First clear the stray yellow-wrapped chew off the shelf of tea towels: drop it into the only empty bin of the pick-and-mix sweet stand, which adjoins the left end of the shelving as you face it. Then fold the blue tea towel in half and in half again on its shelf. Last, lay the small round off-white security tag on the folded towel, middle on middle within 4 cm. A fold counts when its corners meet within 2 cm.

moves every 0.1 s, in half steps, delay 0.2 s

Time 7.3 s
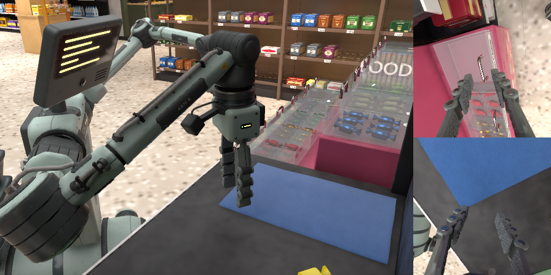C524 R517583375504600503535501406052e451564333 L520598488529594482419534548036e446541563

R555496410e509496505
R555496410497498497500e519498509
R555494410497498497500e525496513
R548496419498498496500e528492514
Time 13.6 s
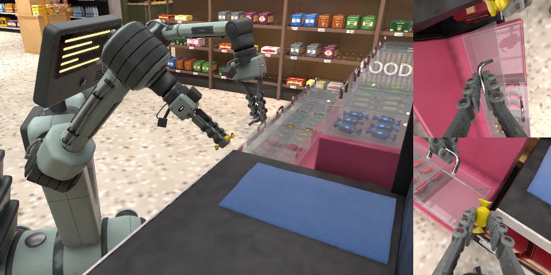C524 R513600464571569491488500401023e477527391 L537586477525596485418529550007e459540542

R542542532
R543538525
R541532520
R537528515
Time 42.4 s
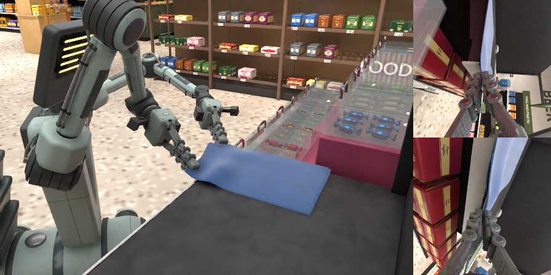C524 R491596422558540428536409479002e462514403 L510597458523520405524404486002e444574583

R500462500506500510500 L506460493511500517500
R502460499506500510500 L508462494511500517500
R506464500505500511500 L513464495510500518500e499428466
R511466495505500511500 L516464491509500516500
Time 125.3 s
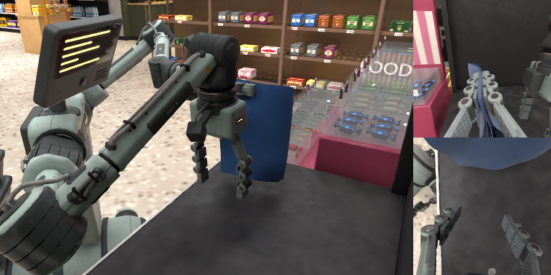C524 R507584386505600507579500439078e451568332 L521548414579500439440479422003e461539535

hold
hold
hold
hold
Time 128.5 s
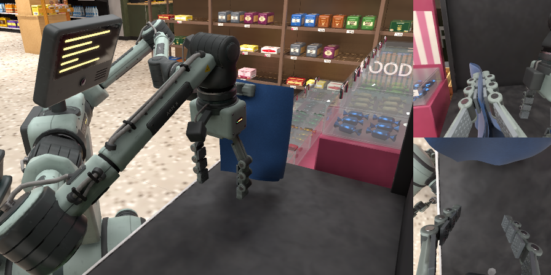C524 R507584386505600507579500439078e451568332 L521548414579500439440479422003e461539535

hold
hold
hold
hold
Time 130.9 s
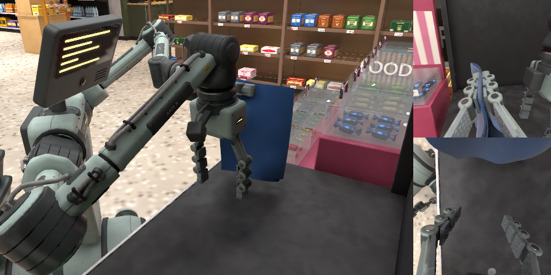C524 R507584386505600507579500439078e451568332 L521548414579500439440479422003e461539535

hold
hold
hold
hold
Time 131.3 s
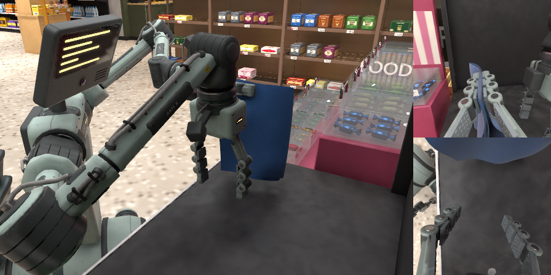C524 R507584386505600507579500439078e451568332 L521548414579500439440479422003e461539535

hold
hold
hold
hold
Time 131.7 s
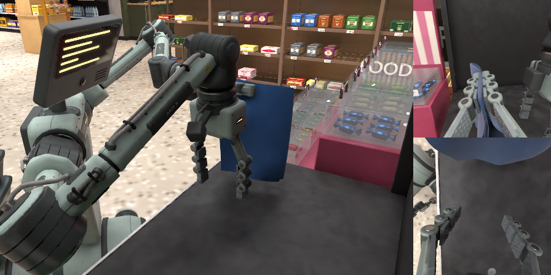C524 R507584386505600507579500439078e451568332 L521548414579500439440479422003e461539535

L506500508
L511498517502500499500
L518498532505498496500
L525498544507498495500
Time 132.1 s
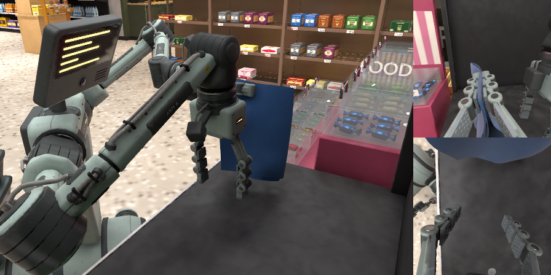C524 R507584386505600507579500439078e451568332 L522548415579500439440480422003e461540536

L531498554508498494500
L536498561508496494500
L537496563508496494500
L537496563508496494500
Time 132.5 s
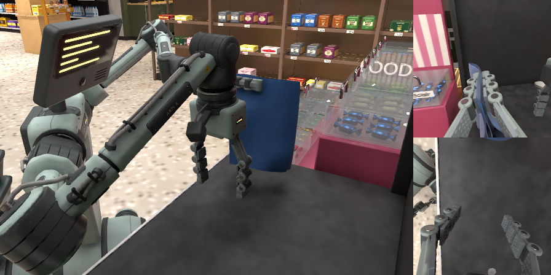C524 R507584386505600507579500439078e451568332 L528548425580500441441486420003e458540545

L537496563508496494500
L536498559508496494500
L533504553507496495500
L528508547507498495500
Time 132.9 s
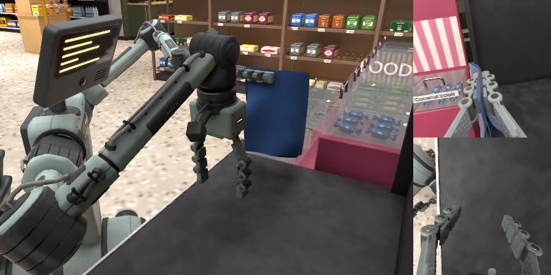C524 R507584386505600507579500439078e451568332 L536547439582500443443493418003e454541553

L523514540507498495500
L518522532505498496500
L513534521505498496500
L507542512506496498500
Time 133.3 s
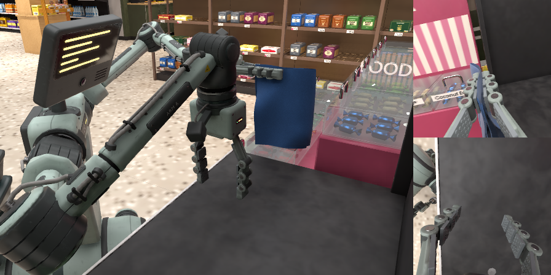C524 R507584386506600507579500439078e451568332 L542550449583500444444500417003e453545559

L502550504506496498500
L498552496507498495500
L495556487508500494500
L490556480510500494500
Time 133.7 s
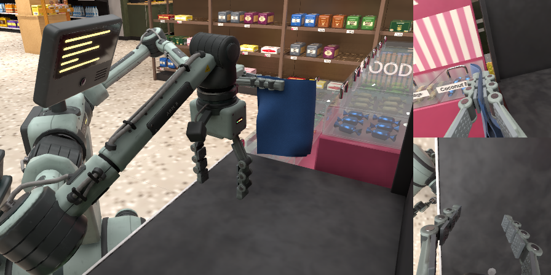C524 R507584386506600507579500439078e451568332 L543559451584500446446504416003e456551560

L485554474512500493500
L481550471514500492500
L480546467514500492500
L477542462515500489500
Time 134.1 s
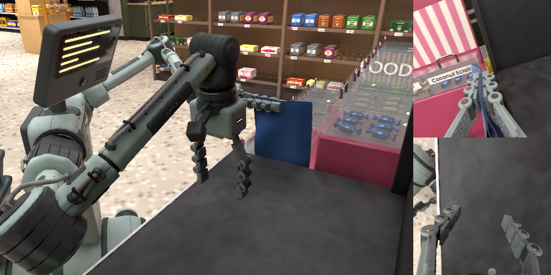C524 R507584386505600507579500439078e451568332 L541571446584500446447513417003e461556557

L476536458515500489500
L475532456516500491500
L473528455516500491500e516486450
L471522451514500492500e515484448
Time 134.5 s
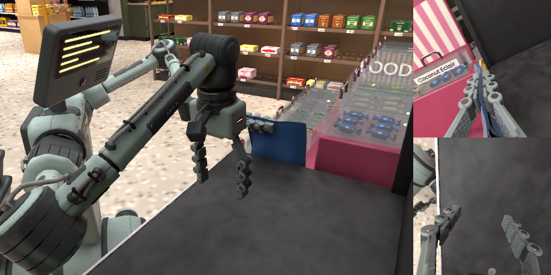C524 R507584386505600507579500439078e451568332 L535581437584500446448528419003e466557549

L470516450512500493500e514486446
L470510450508500494500e513488447
L470502450505500496500
L470496450504500498500
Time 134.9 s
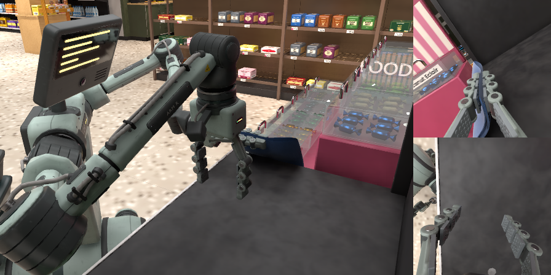C524 R507584386505600507579500439078e451568332 L528585426584500446450538422003e469554538

L471492451
L471488451496500502500
L472486453493500503500
L473486457492500506500
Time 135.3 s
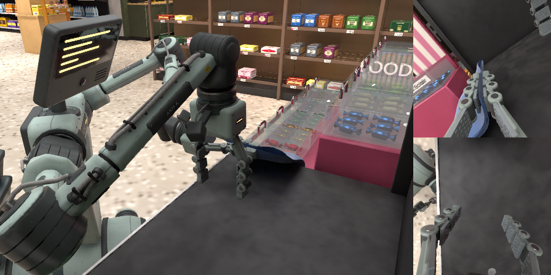C524 R507584386505600507579500439078e451568332 L523584416584500446450539422003e470552527

L477482462492502506500
L480484467491502504500
L486490478493500503500
L492492486494500502500
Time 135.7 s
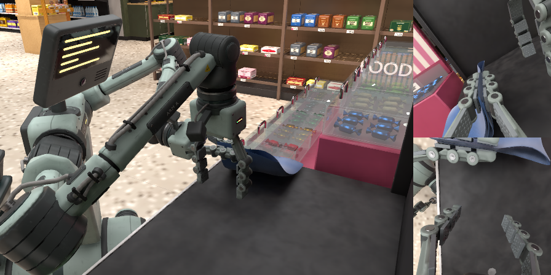C524 R507584386505600507579500439078e451568332 L517580407584500446449532420003e471552520

L495496493
L499498498498500501500
L500500500
hold
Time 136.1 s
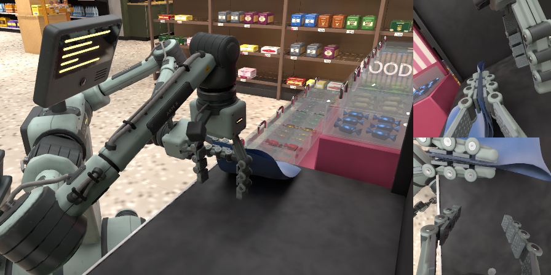C524 R507584386505600507579500439078e451568332 L516579404584500446448528419003e471552518

hold
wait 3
L501500502495500504500
L504500505490500506500
L505502507486500508500
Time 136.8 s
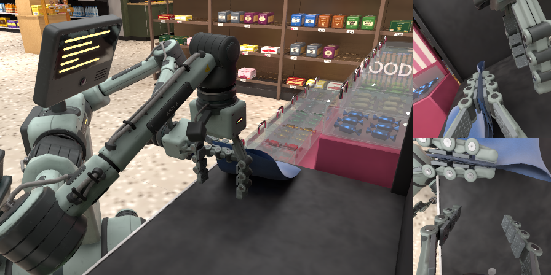C524 R507584386505600507579500439078e451568332 L516579404584500446448527419003e472553518

L506502508485500511500
L506502510481500512500
L507502512478498514500
L508504514476498515500
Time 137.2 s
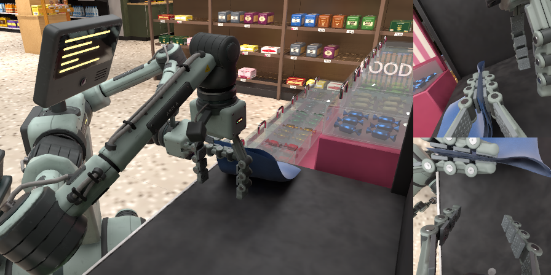C524 R507584386506600507579500439078e451568332 L517579406584500446447512416003e473558521

L510504513476498515500
L511504515474498515500
L511506517473498518500
L510506518473498518500
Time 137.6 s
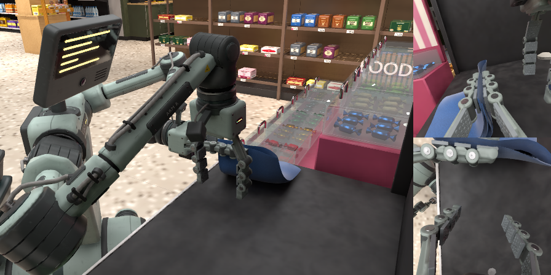C524 R507584386506600507579500439078e451568332 L519580409585500448448493415003e476565525

L512506519471498519500
L513508521470496521500
L513510521470496521500
L514508522468496522500
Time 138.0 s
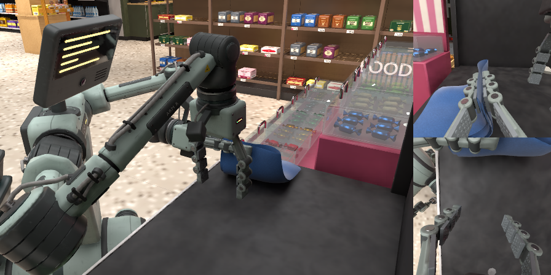C524 R507584386506600507579500439078e451568332 L521581413586501449452468419003e477575529

L516510522468496522500e501540519
L513512521470496521500
L513512521471496523500
L514512522471496523500
